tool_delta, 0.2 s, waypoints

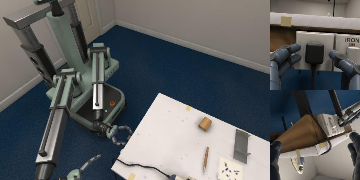R -163 818 151, 83 43 35, -26 -25 93, 126, tips 0 -75 146, 12 74 147, -12 74 147. L -42 872 343, 81 -33 -48, -51 -1 -86, 53, tips 0 36 146, 12 -34 146, -12 -35 146. Camera 1524, 0 78 63, 100 0 0

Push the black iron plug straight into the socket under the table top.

R500500500 L502499497500500500551t500530500i500470500m500470500
